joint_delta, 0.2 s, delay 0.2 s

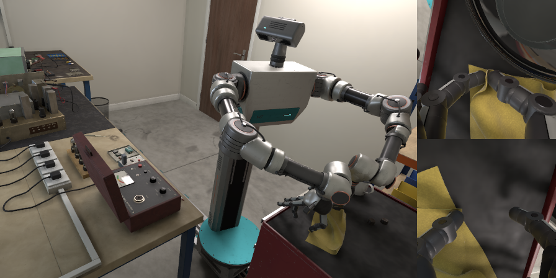R joints 85 23 -99 74 -87 86 28, 560 -117 986, -16 -7 -98, -91 -38 18, 50, tips 0 -35 145, 23 101 131, 0 33 147, -23 96 135. L joints 95 15 -122 78 -61 70 85, 502 49 980, -29 -2 -96, 80 55 -25, 0, tips 0 10 144, 23 -77 145, 0 -7 144, -23 -78 145. Torso joints 802. Base. Camera 1052 -792 1682, -78 39 -48, 39 92 11

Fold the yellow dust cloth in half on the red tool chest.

R498502499494499499493501t500500500i500503497m500500500r500504497 L497498499496500500497500t500494498i500500500m500508497r500500500 B500500500
